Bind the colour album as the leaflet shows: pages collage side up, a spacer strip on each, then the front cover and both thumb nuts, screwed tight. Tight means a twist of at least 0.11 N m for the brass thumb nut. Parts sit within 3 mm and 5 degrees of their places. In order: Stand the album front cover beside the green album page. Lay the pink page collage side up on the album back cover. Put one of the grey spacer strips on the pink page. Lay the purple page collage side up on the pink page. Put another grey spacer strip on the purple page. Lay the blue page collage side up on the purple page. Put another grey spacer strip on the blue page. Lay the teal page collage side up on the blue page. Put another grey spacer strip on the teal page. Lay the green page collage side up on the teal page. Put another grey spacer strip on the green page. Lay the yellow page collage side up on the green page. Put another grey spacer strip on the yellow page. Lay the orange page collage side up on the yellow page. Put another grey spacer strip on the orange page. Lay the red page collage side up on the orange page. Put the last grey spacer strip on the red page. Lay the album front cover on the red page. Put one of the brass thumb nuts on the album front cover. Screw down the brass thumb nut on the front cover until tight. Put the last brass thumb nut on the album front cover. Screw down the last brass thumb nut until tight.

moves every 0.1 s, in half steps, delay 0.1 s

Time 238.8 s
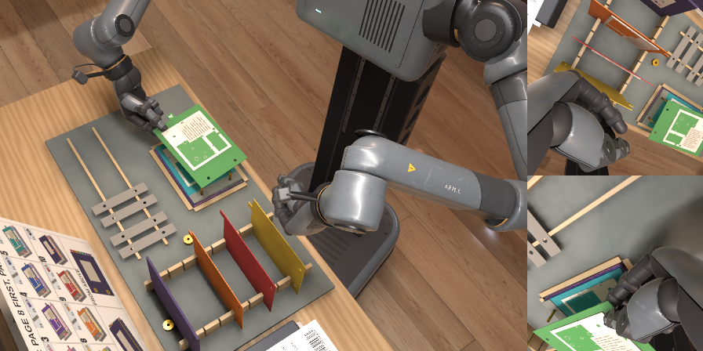C556 R459753448579522444483597515000t516541623i524553625m506553624r486543557e468695549 L519711386470536588505408539005t517464624i524442624m506442624r486442621e623693371

R500502500500502500500
R500504500500504500500
R501506503500506500500
R501506503501506503500
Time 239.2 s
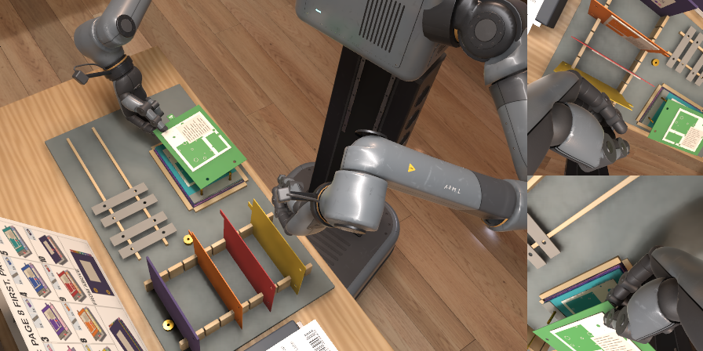C556 R458754448578523441483597515000t516541623i524553625m506553624r486543557e469695550 L519711386470536588505408539005t517464624i524442624m506442624r486442621e623693371

R501508503501506503500t507529485
R501508503499508502500
R501508503500508500500
R501508503502508501500
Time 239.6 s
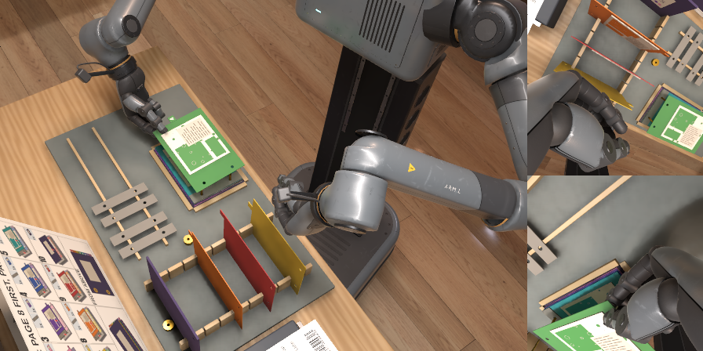C556 R458756448574524437483597517000t516541623i524553625m506553624r486543557e471695552 L519711386470536588505408539005t517464624i524442624m506442624r486442621e623693371

R502508501501506503500
R502506501499504502500
hold
R500500500
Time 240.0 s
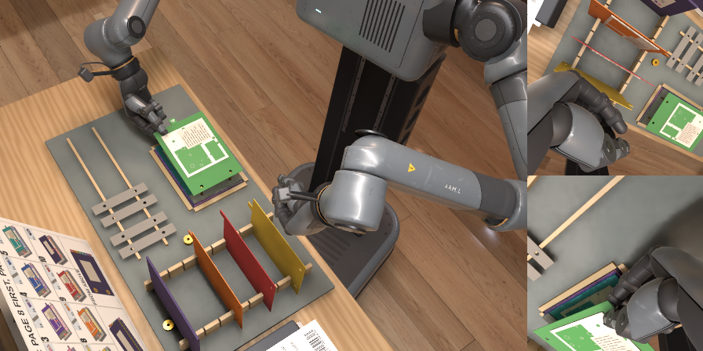C556 R459757448572525435482597517000t516541623i524553625m506553624r486543557e472695553 L519711386470536588505408539005t517464624i524442624m506442624r486442621e623693371

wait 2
R500500500
R500502500
R500504500
R500506500
R500506500
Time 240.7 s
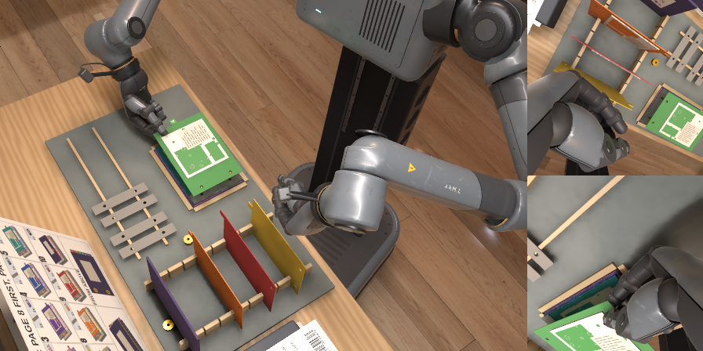C556 R459758448572525435482597517000t516541623i524553625m506553624r486543557e472695552 L519711386470536588505408539005t517464624i524442624m506442624r486442621e623693371

R500506500
R500506500i498480490
R500506500
hold
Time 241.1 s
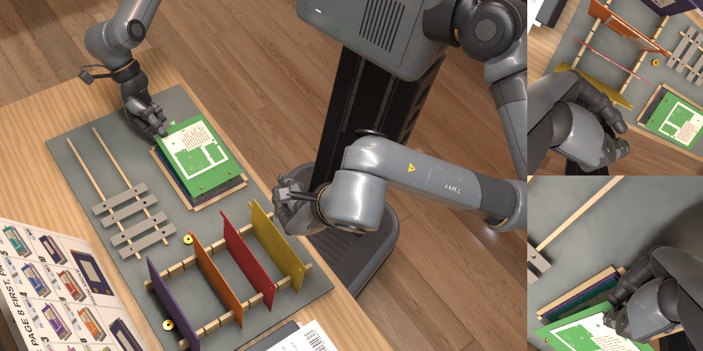C556 R458759448572525435482597517000t516541623i524553625m506553624r486543557e472696552 L519711386470536588505408539005t517464624i524442624m506442624r486442621e623693371

R500502500
hold
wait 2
R500500500502500501500
hold
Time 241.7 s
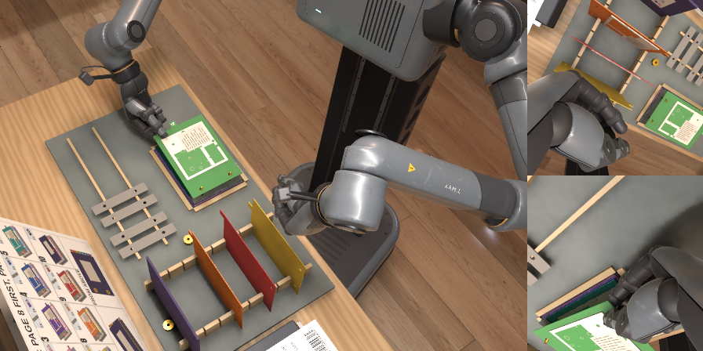C556 R458759448572525435482597517000t516541623i524553625m506553624r486543557e472696552 L519711386470536588505408539005t517464624i524442624m506442624r486442621e623693371

R503500499503500502500
R503500499503500502500
R500500500502500504500
R500500500502500504500
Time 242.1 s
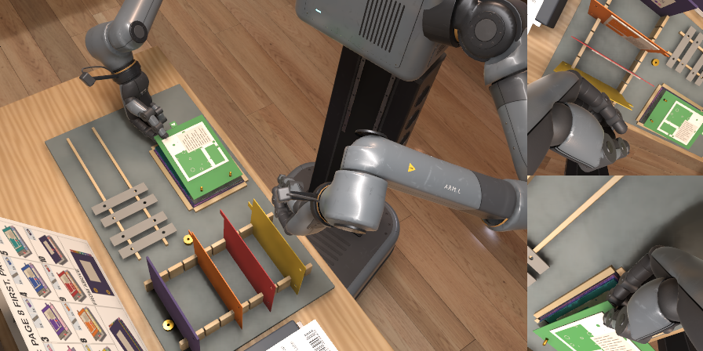C556 R459760448572527436481596519000t516541623i524553625m506553624r486543557e471696552 L519711386470536588505408539005t517464624i524442624m506442624r486442621e623693371

R502502501505500503500
R500502500505500503500
R500500500
R502500501502500501500
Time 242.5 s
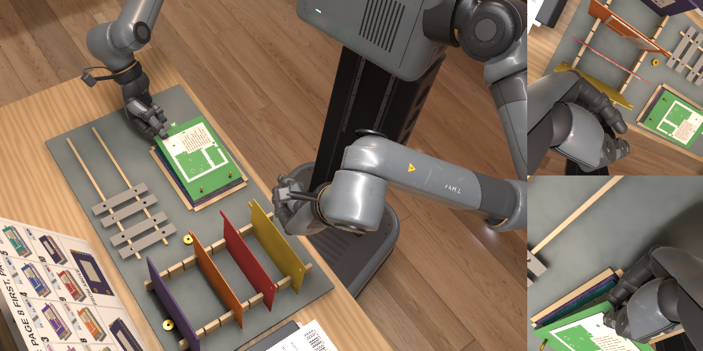C556 R459760448571531437478595522000t516541623i524553625m506553624r486543557e471695552 L519711386470536588505408539005t517464624i524442624m506442624r486442621e623693371

hold
hold
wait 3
Rt503515494i499490496m500493496
Rt500501500i500499500m500499500
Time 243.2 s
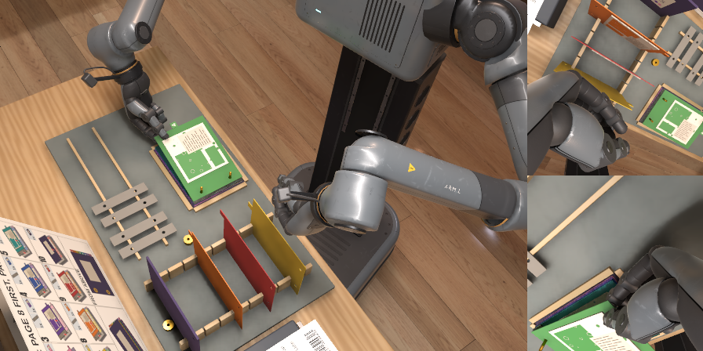C556 R459760448571532437478595523000t516541623i524553625m506553624r486543557e471695552 L519711386470536588505408539005t517464624i524442624m506442624r486442621e623693371

Rt500499500i500501500m500501500
Rt500499500i500501500m500501500
Rt500499499i500502499m500502499
Rt500498499i500502499m500503499
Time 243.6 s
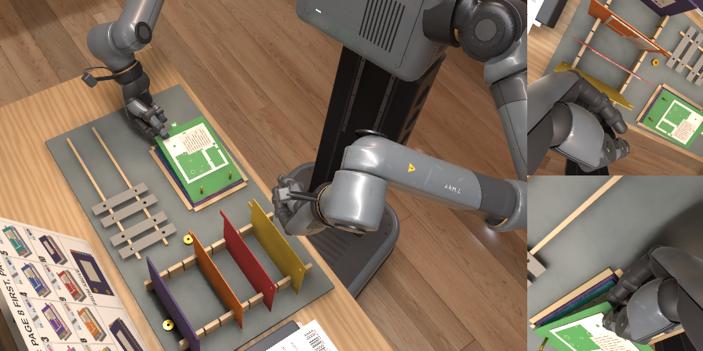C556 R459760448571532437478595523000t516539623i524555625m506555624r486543557e471695552 L519711386470536588505408539005t517464624i524442624m506442624r486442621e623693371

Rt501493500i501508499m500507500r500499504
Ri501507500r500499505
Ri500504500r500499505
Rt500498501r500499505
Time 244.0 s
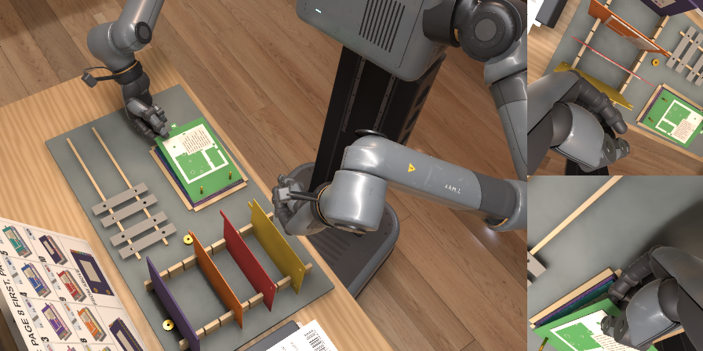C556 R459760448571532437478595523011t517533623i525561624m506561624r487542560e471695552 L519711386470536588505408539005t517464624i524442624m506442624r486442621e623693371

Rr500499504
Rr500499503
Rr500499502
hold
hold
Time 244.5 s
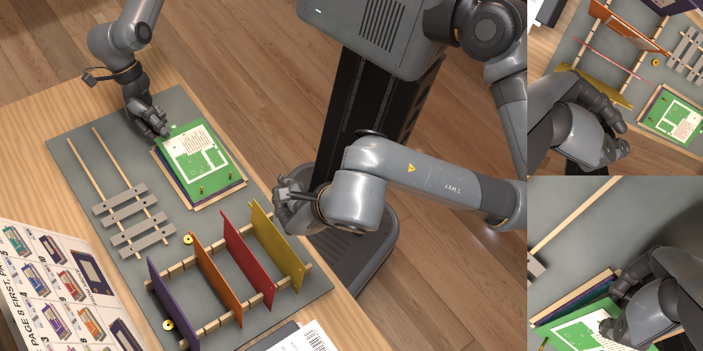C556 R459760448571532437478595523015t517531624i525562624m506562624r487540566e471695552 L519711386470536588505408539005t517464624i524442624m506442624r486442621e623693371

R500498500501500503500
R500498500504500505500
R500500500508500507500
R500502500508500509500
R500500500508500509500
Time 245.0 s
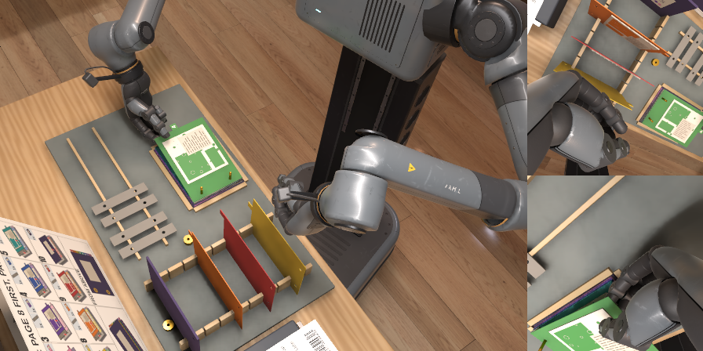C556 R459760448569537438474593526015t517531624i525562624m506562624r487540566e470693552 L519711386470536588505408539005t517464624i524442624m506442624r486442621e623693371

R500498500508500509500
R499500502508500509500
R500500500507500511500
R500500500507500511500
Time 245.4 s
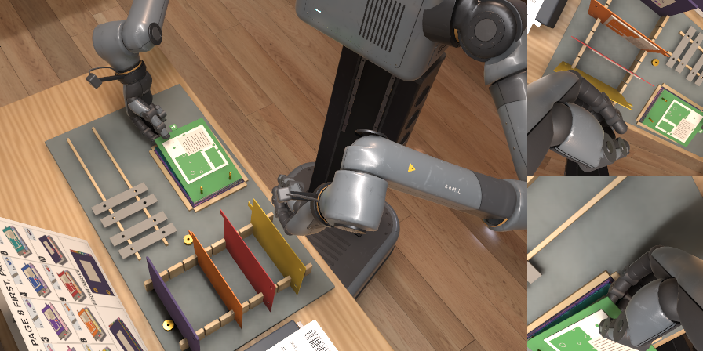C556 R459761448566546441468589532015t517531624i525562624m506562624r487540566e468692551 L519711386470536588505408539005t517464624i524442624m506442624r486442621e623693371

R500500500508500509500
R500500500508500509500
R499500502508500509500
R497502505506500506500
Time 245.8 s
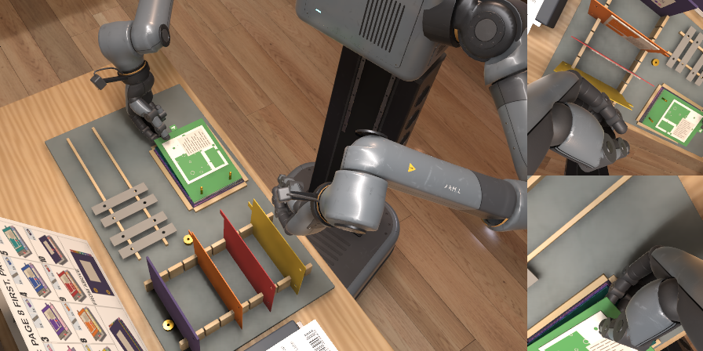C556 R458761449563554444461584538015t517531624i525562624m506562624r487540566e467691551 L519711386470536588505408539005t517464624i524442624m506442624r486442621e623693371

R495500509
R492500514502500501500
R489498515
R489500515
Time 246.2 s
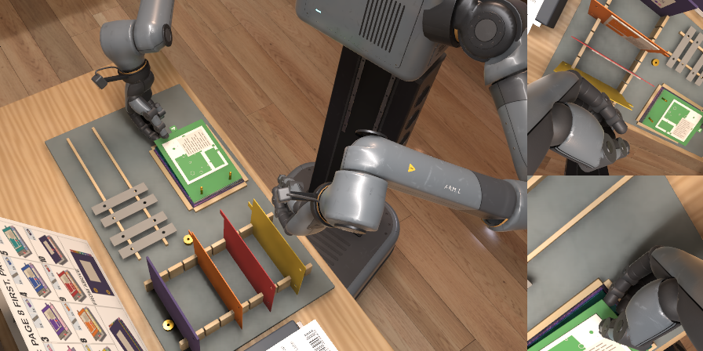C556 R457761450562556445459583539015t517531624i525562624m506562624r487540567e467690551 L519711386470536588505408539005t517464624i524442624m506442624r486442621e623693371

R489498515
R488492516
R486486520
R489484519e500474512
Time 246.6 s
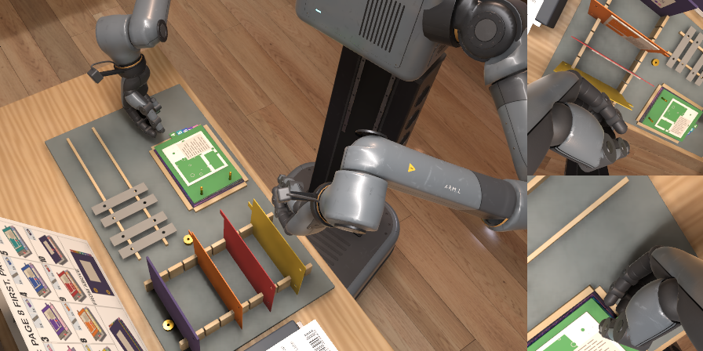C556 R454760454561557445459582540014t517531624i525562624m506562624r487540567e467686554 L519711386470536588505408539005t517464624i524442624m506442624r486442621e623693371

R492486514
R496492507
hold
hold
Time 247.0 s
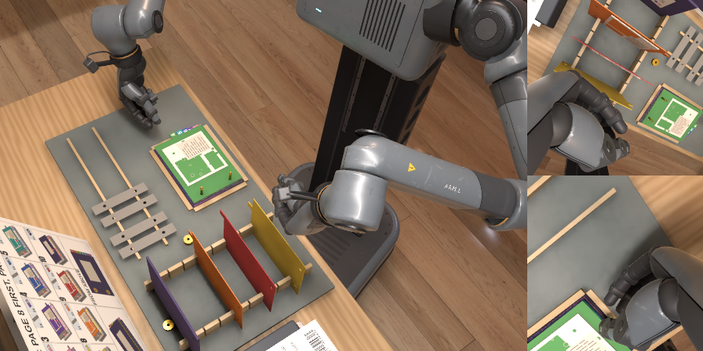C556 R453758457561557445459582539014t517531624i525562624m506562624r487540567e467683555 L519711386470536588505408539005t517464624i524442624m506442624r486442621e623693371

R499498497499496502500t500497499i500503500m500503500
R498498495495490504500t500492499i501508500m500508500
R496498491493484508500t500492500
R494496485492476509500
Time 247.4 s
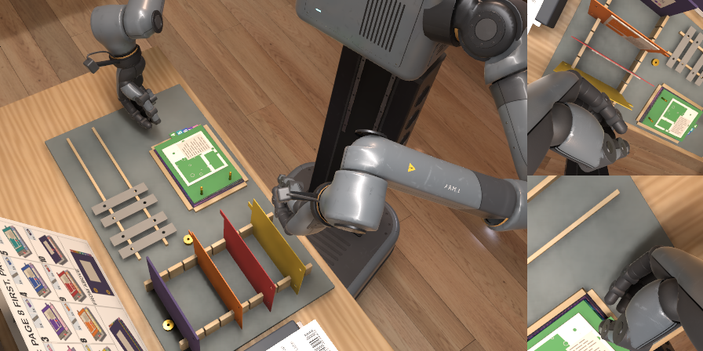C556 R453757456563557447457582537021t517528623i525565624m506566624r487540567e467683555 L519711386470536588505408539005t517464624i524442624m506442624r486442621e623693371

R493494480490472510500
R493494480489470512500
R492494482489470512500
R494494483489470512500
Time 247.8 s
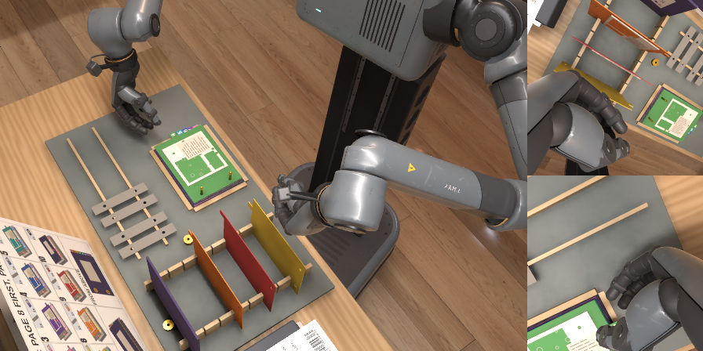C556 R451756452569559457443580519031t517523624i526570624m506570624r487540567e465685552 L519711386470536588505408539005t517464624i524442624m506442624r486442621e623693371

R494494483489470512500
R495494481489470512500
R495494481489470512500
R495494481490470513500
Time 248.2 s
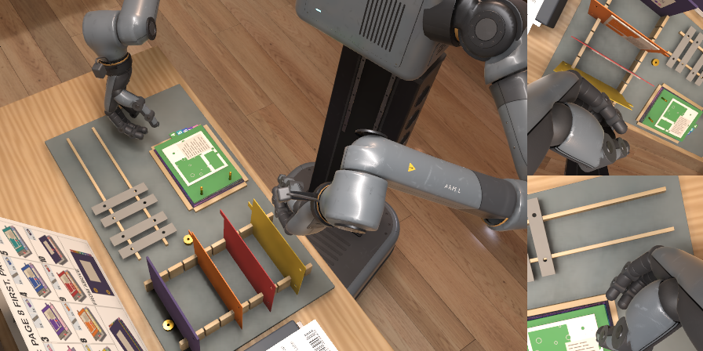C556 R450755449572561467435576500031t517523624i526570624m506570624r487540567e463685550 L519711386470536588505408539005t517464624i524442624m506442624r486442621e623693371

R495494481490470513500
R495492481489470512500
R495492481489470512500
R495492481489470512500
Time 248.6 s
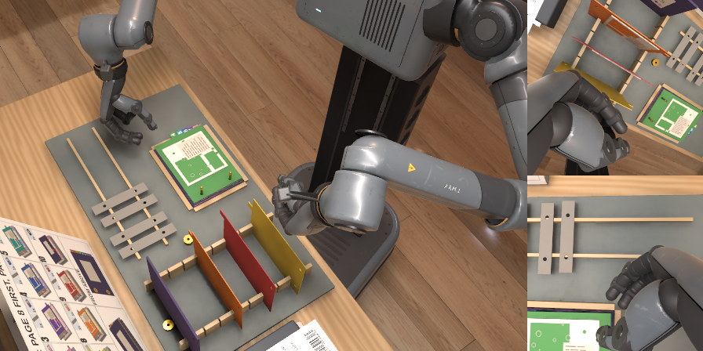C556 R449754446572566478431569479031t517523624i526570624m506570624r487540567e461687547 L519711386470536588505408539005t517464624i524442624m506442624r486442621e623693371

R493494480489470512500
R494494483489470512500
R495492481489470512500
R495494481489470512500
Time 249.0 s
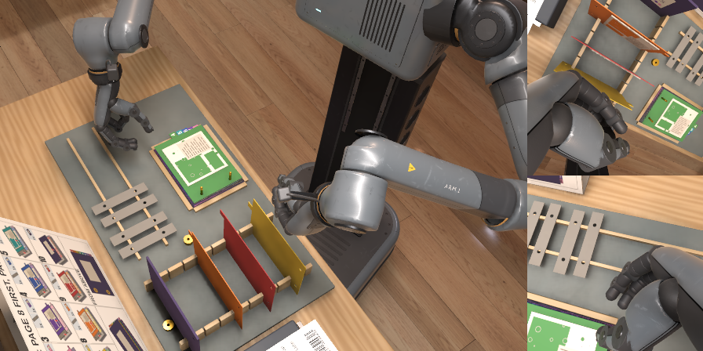C556 R448753441569572490433559455031t517523624i526570624m506570624r487540567e459688543 L519711386470536588505408539005t517464624i524442624m506442624r486442621e623693371

R496494482489470512500
R496494482489470512500
R495494481489470512500
R495494481489470512500
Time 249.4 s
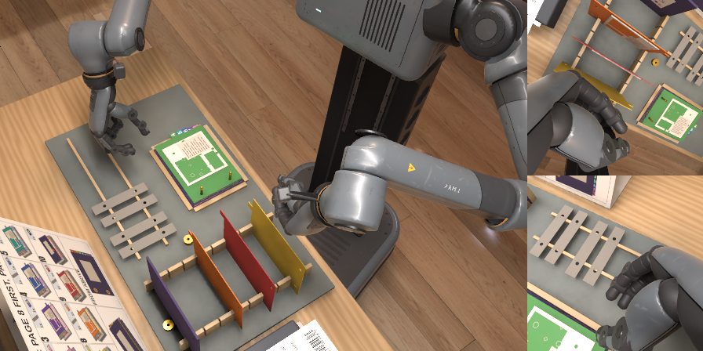C556 R447752438564577498439550438031t517523624i526570624m506570624r487540567e458689540 L519711386470536588505408539005t517464624i524442624m506442624r486442621e623693371

R495498484489470512500
R495502484489470512500
R496506482489470512500
R496508482489470512500
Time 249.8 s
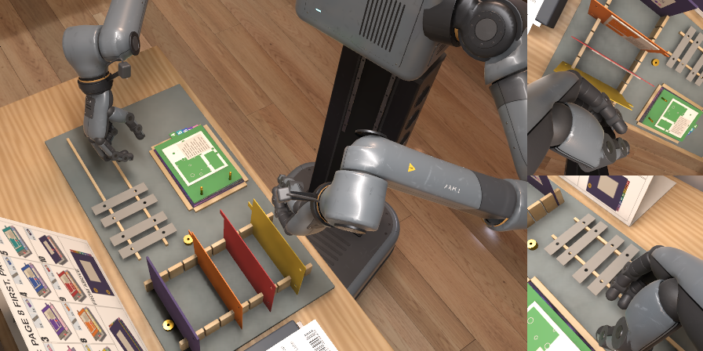C556 R445752434556583506453537420031t517523624i526570624m506570624r487540567e457691536 L519711386470536588505408539005t517464624i524442624m506442624r486442621e623693371

R496506482489470512500
R495506484490470513500
R497508485489470512500
R497508485489470512500
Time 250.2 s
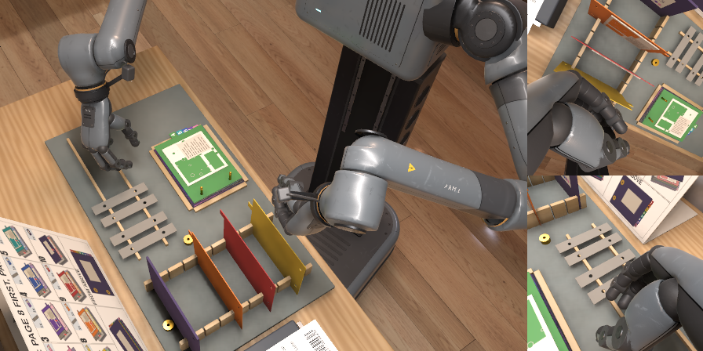C556 R444754430546588511471527408031t517523624i526570624m506570624r487540567e456693532 L519711386470536588505408539005t517464624i524442624m506442624r486442621e623693371

R496506482489470512500
R496506482489470512500
R497506485489470512500
R497508485489472512500
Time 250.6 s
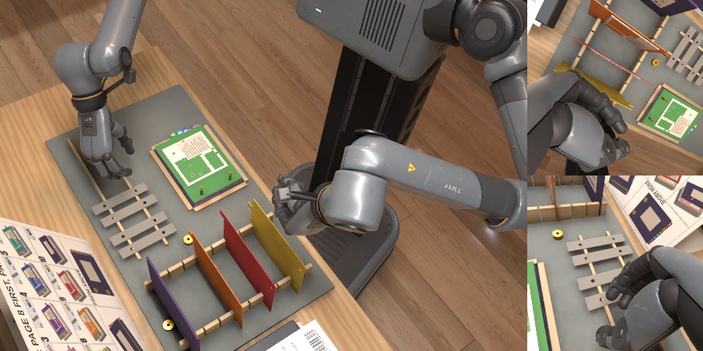C556 R443755427536592513488518402031t517523624i526570624m506570624r487540567e455695529 L519711386470536588505408539005t517464624i524442624m506442624r486442621e623693371

R496508482489470512500
R495506484490470513500
R497506485490470513500
R497506485489470512500
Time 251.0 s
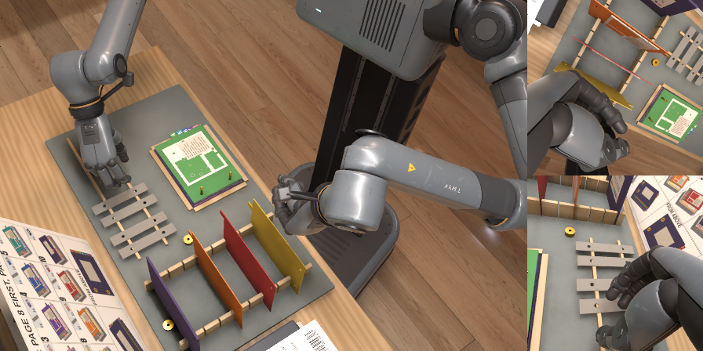C556 R442757423523597512512509401031t517523624i526570624m506570624r487540567e454697524 L519711386470536588505408539005t517464624i524442624m506442624r486442621e623693371

R497508485489470512500
R497506485489470512500
R497508485489470512500
R495508484489470512500
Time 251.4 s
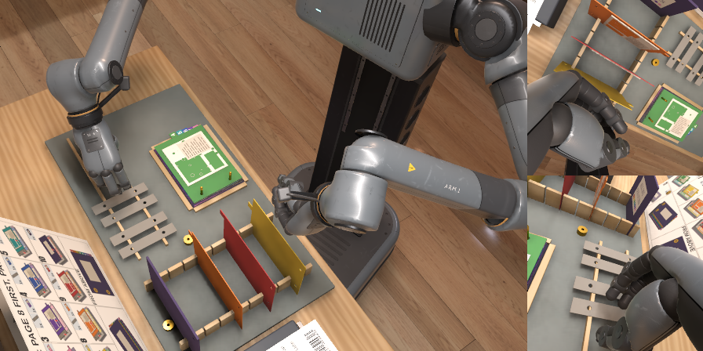C556 R441759420513599508531504405031t517523624i526570624m506570624r487540567e454698521 L519711386470536588505408539005t517464624i524442624m506442624r486442621e623693371

R494508485491470511500
R496508486491472511500
R499510490492478509500
R501514494494486506500
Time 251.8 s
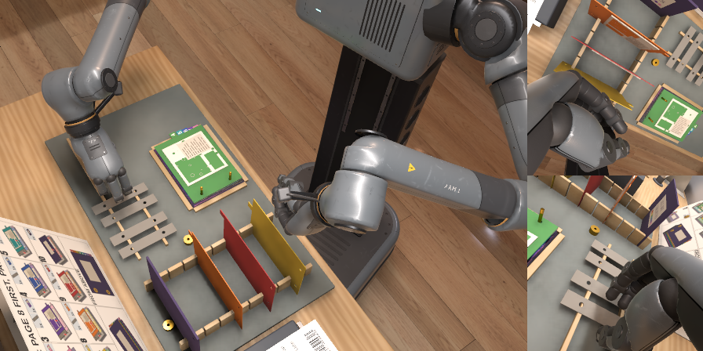C556 R439761417502600502553500415031t517523624i526570624m506570624r487540567e454699516 L519711386470536588505408539005t517464624i524442624m506442624r486442621e623693371

R502516497496494502500
R500518500
R500516500500500500500
R498510499
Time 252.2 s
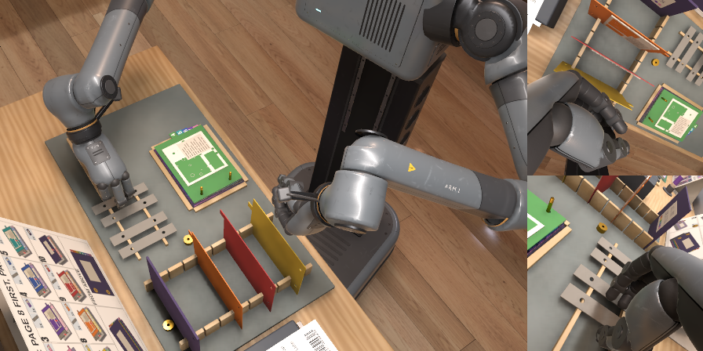C556 R439765416501600500557500418031t517523624i526570624m506570624r487540567e454701515 L519711386470536588505408539005t517464624i524442624m506442624r486442621e623693371

R499504497
hold
hold
hold
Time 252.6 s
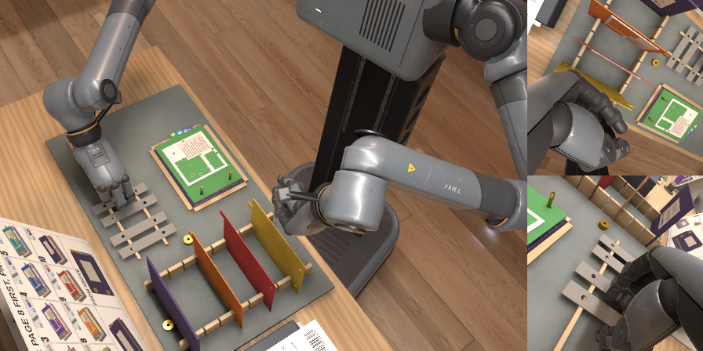C556 R439766416501600500557499418031t517523624i526570624m506570624r487540567e455701514 L519711386470536588505408539005t517464624i524442624m506442624r486442621e623693371

R499502502
R499506502
R502508501
R502508501
R498506503
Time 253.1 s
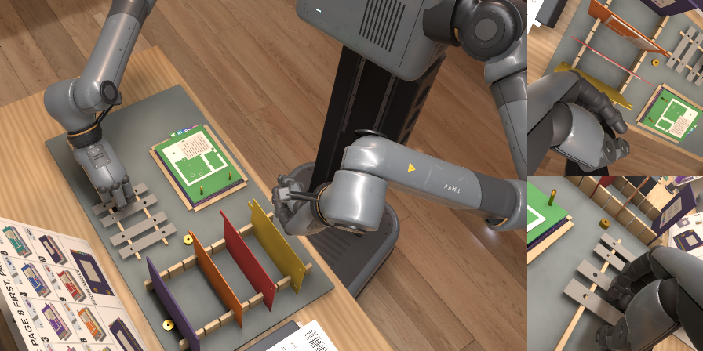C556 R440767416501600500557499418031t517523624i526570624m506570624r487540567e455702514 L519711386470536588505408539005t517464624i524442624m506442624r486442621e623693371

R496504507
R494502510
R491502511
R491502511m500501500
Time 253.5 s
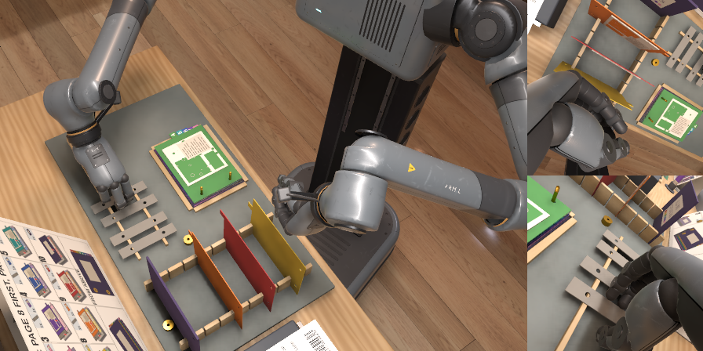C556 R438768418501600500557499418031t517523624i526570624m506570624r487540567e455702515 L519711386470536588505408539005t517464624i524442624m506442624r486442621e623693371

R493502512
R494500510
R494496506m500500501
R496490502i500501501
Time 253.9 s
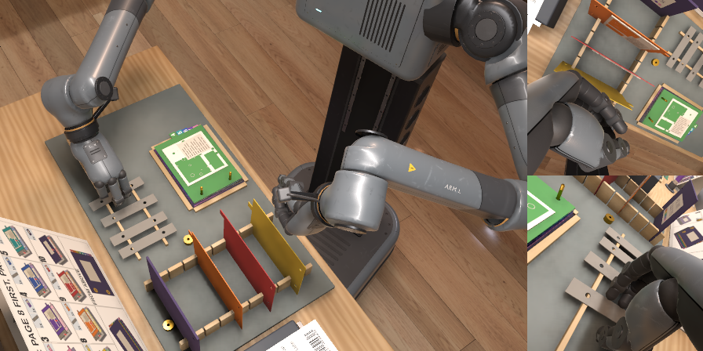C556 R437767420501600500557499418032t517523624i526570624m506571624r487540567e455701517 L519711386470536588505408539005t517464624i524442624m506442624r486442621e623693371

R498484499
R499478493
R500478488i500499500
R499482490
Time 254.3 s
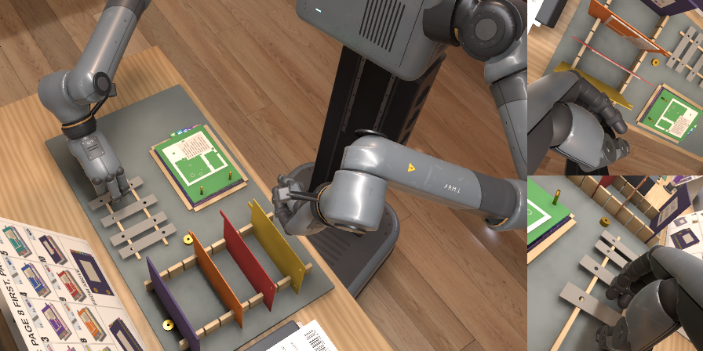C556 R437764419501600500557499418032t517523624i526571625m506571625r487540567e454700517 L519711386470536588505408539005t517464624i524442624m506442624r486442621e623693371

R499488493
R500492496
hold
hold
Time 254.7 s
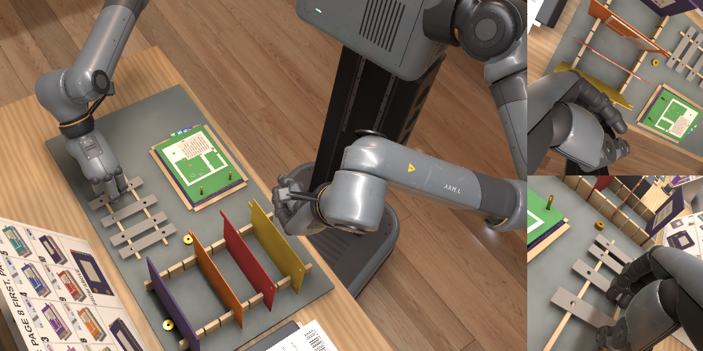C556 R436762417501600500557500418032t517523624i526571625m506571625r487540567e454699516 L519711386470536588505408539005t517464624i524442624m506442624r486442621e623693371

hold
Rt500499500i500502500m500499499
Rt500492501i501510501m500491495
Rt500479501i502522501m500478478
Rt500471499i503529499m500475461
Rt500474497m500484462
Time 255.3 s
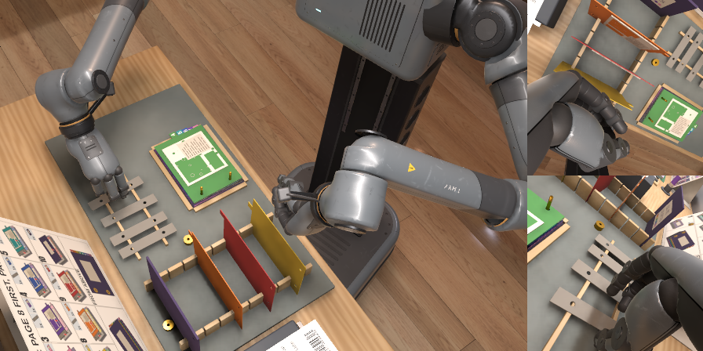C556 R436762417501600500557500418045t516508625i527588627m506553609r487540567e454699516 L519711386470536588505408539005t517464624i524442624m506442624r486442621e623693371

Ri501512497
hold
Rm500500495
Rm500501496
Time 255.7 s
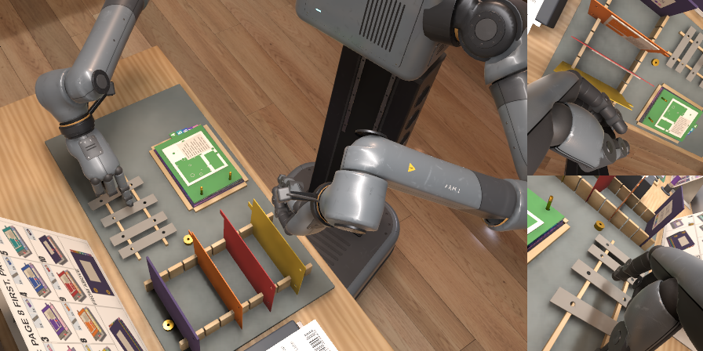C556 R436762417501600500557500418068t516488622i529602625m506543579r487540567e454699516 L519711386470536588505408539005t517464624i524442624m506442624r486442621e623693371

hold
hold
hold
hold
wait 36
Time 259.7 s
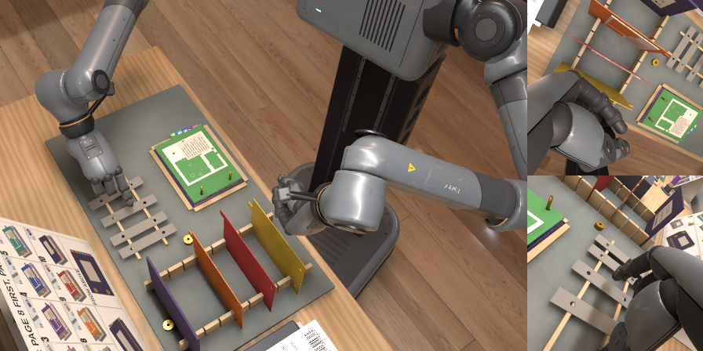C556 R436762417501600500557500418069t516488622i529603624m506544575r487540567e454699516 L519711386470536588505408539005t517464624i524442624m506442624r486442621e623693371

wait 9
Rt500512502i499495501
R500502500500502500500t500516500i499489500
R500504500500504500500t500516496i499490500
R500506500500504500500t501513489i500493498
R502506501500504500500t501513486i500492492
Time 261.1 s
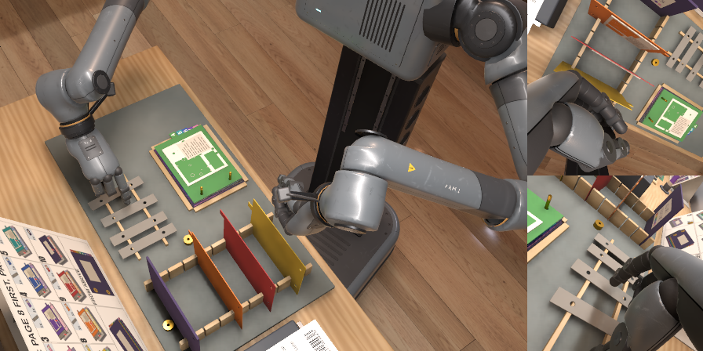C556 R436762417501600500555499417045t517506620i528591625m506544575r487540567e454700516 L519711386470536588505408539005t517464624i524442624m506442624r486442621e623693371

R502506501500504500500t500511489i499488485
R501506498500506500500t500510495i500489486
R501506498500506500500t500507498i499491492
R501506498500504500500i499490498
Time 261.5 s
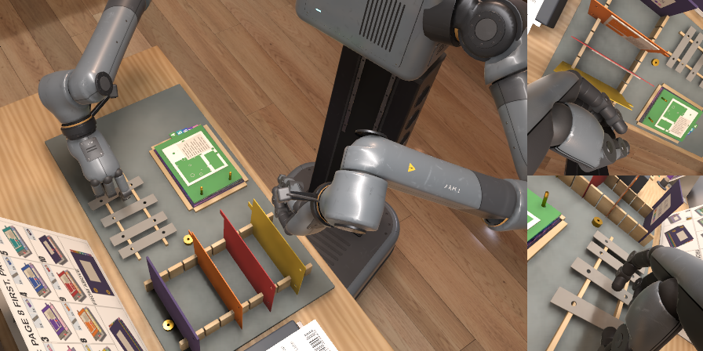C556 R437763417501600500552499415024t517520608i527577610m506544575r487540567e454700516 L519711386470536588505408539005t517464624i524442624m506442624r486442621e623693371

R501504498500504500500i500494500
R500504500500506500500t500501500i500496499
R500506500
R500508500499504502500
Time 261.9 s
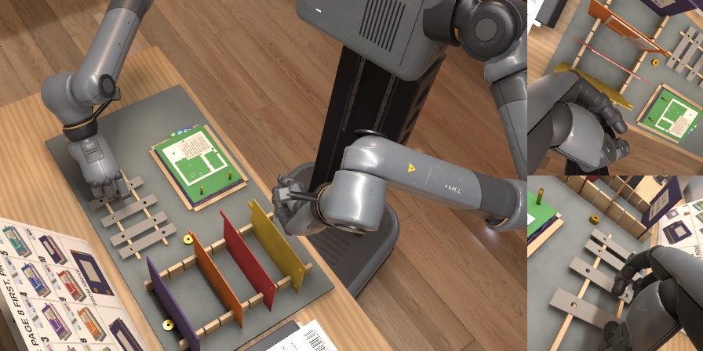C556 R437765417501600500549500413017t518523607i526569609m506544575r487540567e455701517 L519711386470536588505408539005t517464624i524442624m506442624r486442621e623693371

R500510500i500497499
R502514501i500500501
R501516498t500501500i500498500
R501516498i500501501
